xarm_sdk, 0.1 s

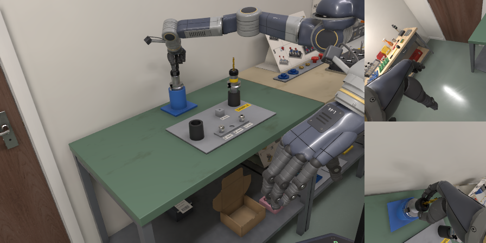R 521 -669 194, 0 1 -100, -28 -96 0, 38, tips 14 19 124, 24 73 125, 6 72 124, -9 41 57, -22 41 52. L 505 319 327, 0 0 -100, -100 0 0, 96, tips 15 12 123, 21 -106 124, 4 -106 125, -13 -107 122, -28 -104 102. Base. Camera 743 647 660, -15 -86 -48, -97 22 -9
right.set_servo_cartesian([521.5, -669.5, 193.5, -179.7, 0.2, -16.4])
right.set_gripper_position(341)
right.move_thumb(13.6, 18.8, 124.4)
right.move_index(23.6, 72.7, 125.3)
right.move_middle(6.3, 71.9, 124.4)
right.move_ring(-9.2, 40.7, 57.5)
right.move_little(-22.0, 40.6, 51.9)
left.set_servo_cartesian([504.9, 318.7, 327.5, 179.8, 0.0, -90.0])
left.set_gripper_position(850)
left.move_thumb(15.0, 12.0, 123.1)
left.move_index(21.1, -105.6, 124.2)
left.move_middle(4.0, -106.2, 125.3)
left.move_ring(-12.6, -106.9, 121.5)
left.move_little(-28.1, -104.4, 102.2)
base.move(0.0, 0.0, 0.0)

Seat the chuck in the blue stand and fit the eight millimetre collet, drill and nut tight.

right.set_servo_cartesian([522.1, -671.7, 193.6, -179.9, 0.1, 1.4])
right.set_gripper_position(422)
right.move_thumb(14.6, 12.8, 124.4)
right.move_index(23.6, 79.3, 125.3)
right.move_middle(6.3, 78.5, 124.9)
right.move_ring(-9.7, 40.6, 59.0)
right.move_little(-21.4, 40.1, 53.0)
left.set_servo_cartesian([504.5, 318.6, 327.7, 179.9, 0.0, -90.0])
base.move(0.0, 0.1, 0.0)
